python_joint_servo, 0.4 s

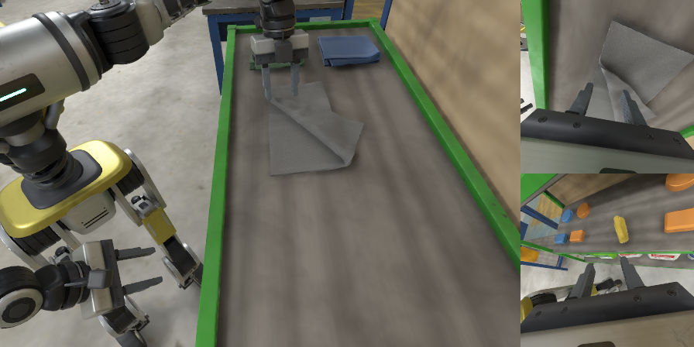R joints 73 42 -109 127 -130 27 -138, 303 20 914, 8 74 -66, 85 -40 -34, 46. L joints 96 116 -83 125 -80 91 -25, 255 450 1057, 17 -12 -98, 57 82 0, 50. Torso joints 458. Camera 637 2 1449, -48 46 -75, 72 69 -4
right.servo_j([1.279, 0.741, -1.901, 2.211, -2.270, 0.463, -2.414])
right.gripper.move(0.046)
left.servo_j([1.669, 2.024, -1.451, 2.175, -1.399, 1.580, -0.443])
left.gripper.move(0.050)
torso.move(0.458)

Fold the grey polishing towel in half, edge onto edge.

left.servo_j([1.612, 1.709, -1.372, 1.925, -1.447, 1.682, -0.377])
